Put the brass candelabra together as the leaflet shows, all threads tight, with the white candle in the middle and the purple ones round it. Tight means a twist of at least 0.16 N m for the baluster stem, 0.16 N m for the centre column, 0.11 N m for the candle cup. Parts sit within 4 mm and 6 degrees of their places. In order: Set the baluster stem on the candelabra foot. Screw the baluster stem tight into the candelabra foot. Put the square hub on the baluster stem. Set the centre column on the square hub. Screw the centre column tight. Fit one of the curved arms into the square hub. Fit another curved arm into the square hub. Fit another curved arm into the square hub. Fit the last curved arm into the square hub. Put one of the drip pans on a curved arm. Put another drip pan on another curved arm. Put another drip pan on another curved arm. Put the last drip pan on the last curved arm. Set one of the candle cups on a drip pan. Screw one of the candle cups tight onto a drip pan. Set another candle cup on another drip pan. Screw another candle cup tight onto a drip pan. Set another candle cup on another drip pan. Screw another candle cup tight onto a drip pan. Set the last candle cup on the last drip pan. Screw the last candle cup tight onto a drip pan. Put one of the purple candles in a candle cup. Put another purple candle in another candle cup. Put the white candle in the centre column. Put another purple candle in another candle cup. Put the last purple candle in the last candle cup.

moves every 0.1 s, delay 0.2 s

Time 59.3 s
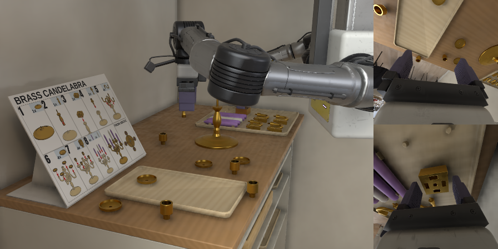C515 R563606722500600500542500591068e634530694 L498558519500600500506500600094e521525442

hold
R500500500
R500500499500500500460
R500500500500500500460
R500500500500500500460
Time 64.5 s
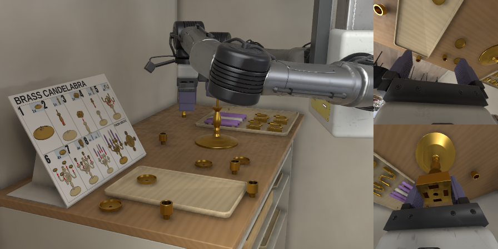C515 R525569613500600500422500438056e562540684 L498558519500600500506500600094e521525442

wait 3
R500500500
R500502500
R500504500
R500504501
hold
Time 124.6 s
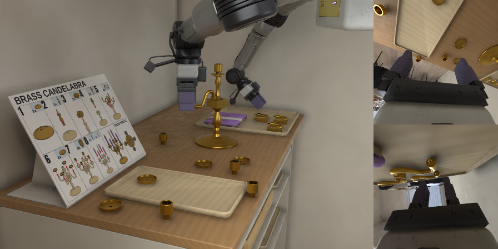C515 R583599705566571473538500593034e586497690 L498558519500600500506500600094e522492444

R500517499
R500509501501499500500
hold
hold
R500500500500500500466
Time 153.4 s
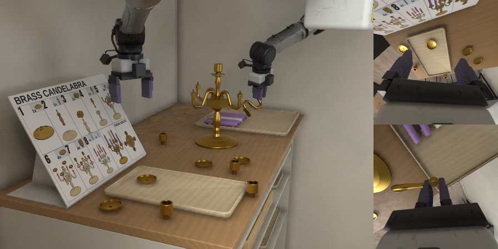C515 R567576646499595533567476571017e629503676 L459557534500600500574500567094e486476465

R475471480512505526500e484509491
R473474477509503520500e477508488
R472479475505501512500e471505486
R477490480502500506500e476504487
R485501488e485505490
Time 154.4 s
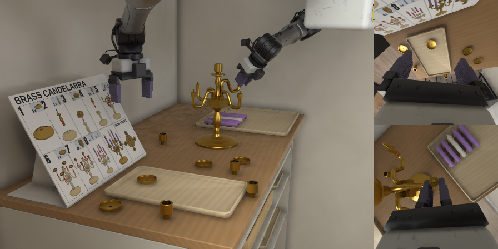C515 R547560629460574555579498561017e614509667 L459557534500600500574500567094e486476465

R502502500
R503505499
R502506499500501500500
R501505499
R500504500
R500505500
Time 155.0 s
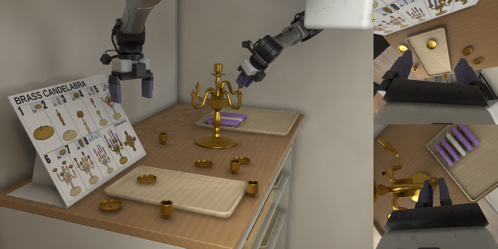C515 R548562629460574555580498560017e615510667 L459557534500600500574500567094e486476465

hold
hold
hold
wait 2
R500503500
R500507500
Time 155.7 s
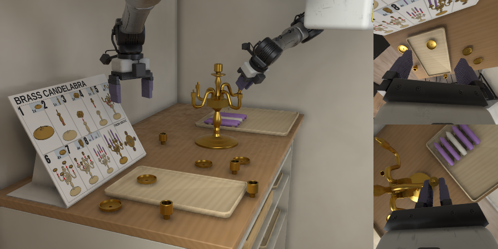C515 R548563629460574555580498560017e615511666 L459557534500600500574500567094e486476465

R500510500
R500509500
R500508500
R500506500e499500500
hold
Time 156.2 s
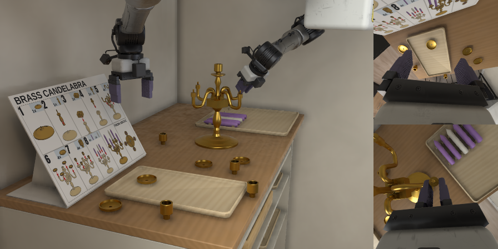C515 R548567629460574555580498560017e615513666 L459557534500600500574500567094e486476465

R500501500
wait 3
R500501500500500499514
R500501500500500499511
hold
hold
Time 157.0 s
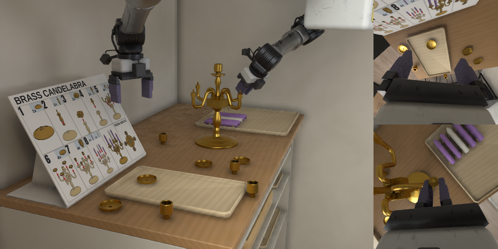C515 R548568629460574554580499560017e615513665 L459557534500600500574500567094e486476465

hold
hold
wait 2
R509488492 L498504489500502500500
R520480486498500499500 L497510477500506500500
R539491494492500494500e525495514 L496525464500511500500
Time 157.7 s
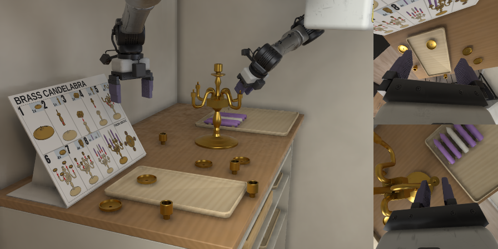C515 R548569629461574555580498560028e615513665 L459557534500600500574500567094e486476465

R554509510486500489500e548493523 L495538458500516500473
R563515523482500487500e565488528 L495545455500518500500
R563513526481500486500e571481527 L494544453500518500500
R562506528480500486500e573473522 L493541451500518500500
R562501529480500486500e573468516 L492540450500518501500
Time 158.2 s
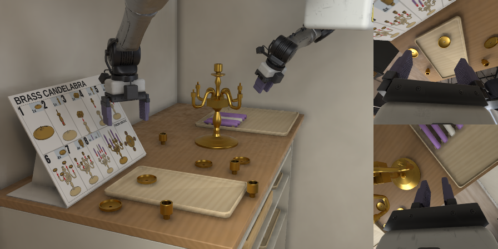C515 R569567630470586541579499561028e632510674 L457571516500600500587500550094e490476460

R563497530480500485500e572465510 L493540449500518501500
R562496528481500486500e567465503 L494538450500517500500
R555497525486501490500 L494536457500512500500
R549501522491501494500 L495534468500507500500
R536504516496500497500 L497526483
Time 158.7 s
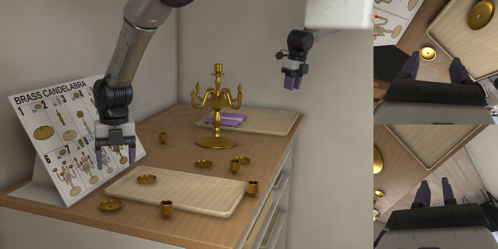C515 R601568644494599508579500562028e669494681 L453593490500600500598500521067e490480459

R523505511 L499518494
R510503505 L499509500
hold
hold
hold
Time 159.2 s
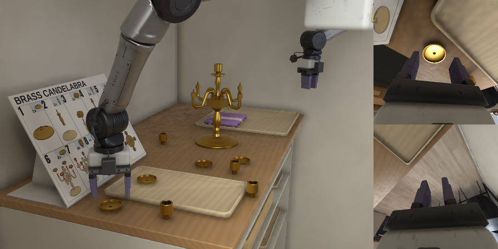C515 R617569652499600500579500561028e687488677 L452605481500600500599499514067e489488464

hold
L499510499
L498519498
L499521499
L500515499500500501500
L500508499
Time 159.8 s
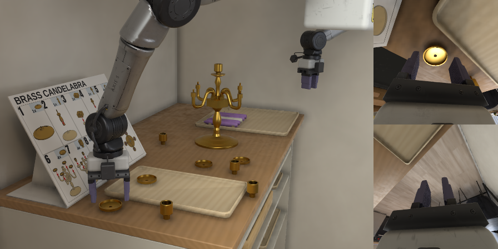C515 R617569652500600500579500561028e687488677 L451609481501600500599499515067e488491466

hold
hold
L500500500500500500460
L500500500500500500460
L500500500500500500460
hold
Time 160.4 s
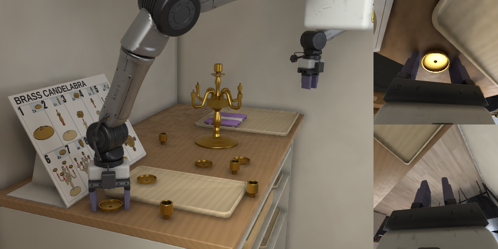C515 R617569652500600500579500561028e687488677 L451613481500600500599500515067e488494468

L500500500500500500460
L500500500500500500460
L500500500500500500490
L500500500500500500490
L500500500500500500490
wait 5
L500484504
L500469511500501500500
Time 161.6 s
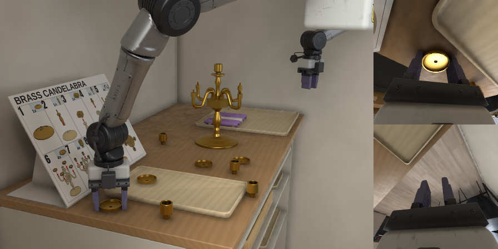C515 R617569652500600500579500561028e687488677 L451613481500600500599500514054e488494468

L500465529500504500500
L503472550500507499500
L507479564500510499500
L508484565500512500500e490498517
L510486563500514500500e489501521
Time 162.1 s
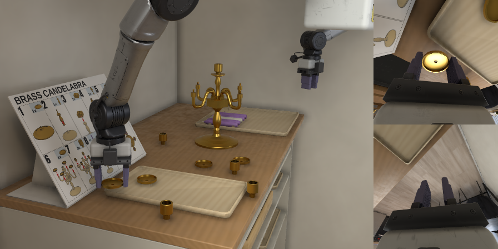C515 R617569652500600500579500561028e687488677 L452600492500600500600500509054e488486465

L512487563500514500500e489502523
L514487564500514500500
L515486563500513500500
L516484562500513500500
L518483561500513500500
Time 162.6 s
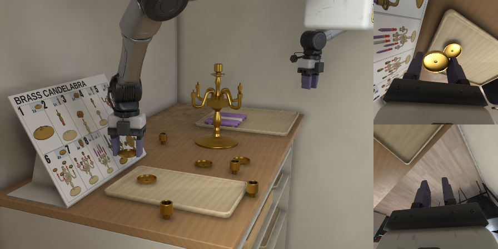C515 R617569652500600500579500561028e687488677 L457593525500600500599500485054e482487476

L520483561501514499500e490502535
L520482560501514500500e490500539
L521480560500513500500
L522479559500513500500
L524478557500513500500
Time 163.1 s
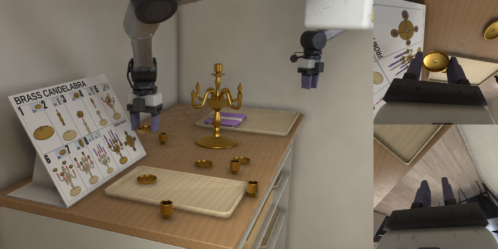C515 R617569652500600500579500561028e687488677 L467584557500600500592500462054e477488493

L524477557500513500500
L525477556500513500500e499496545
L526476556500514500500e501494549
L528475554500514500500e503492548
L529474553500513500500e506494548
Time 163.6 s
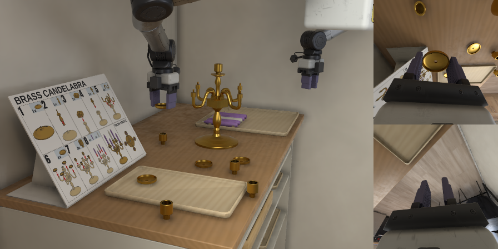C515 R617569652500600500579500561028e687488677 L479572588500600500581500441054e475488515

L530473552500512500500e508491546
L531473552500511500500e511490547
L533475552500509500500e515492549
L533479550501505499500e518496548
L531491543501503500500e519500542
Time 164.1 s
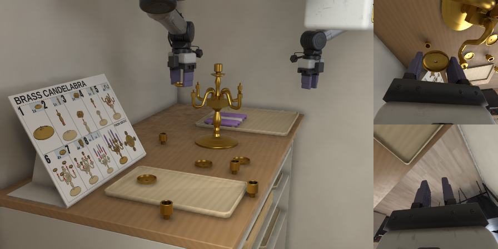C515 R617569652500600500579500561028e687488677 L494559615500600500565500424054e478484541

L526503533500501500500
L515512518
L506514507
L500510500
hold
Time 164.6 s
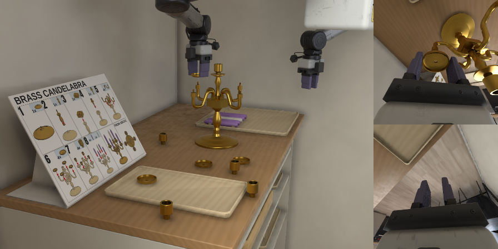C515 R618569652500600500579500561028e687488677 L508556635500600500561500421054e487485560

hold
hold
hold
L498502500
L497504500
L498505500
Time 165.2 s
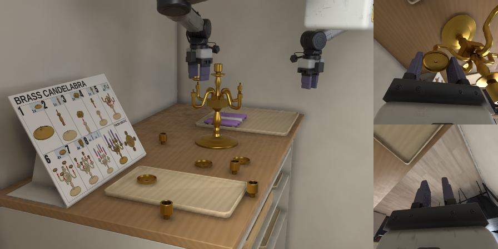C515 R617569652500600500579500561028e687488677 L508559635500600500561500421054e488486561

L499504500
L500504500
L500504500
hold
hold
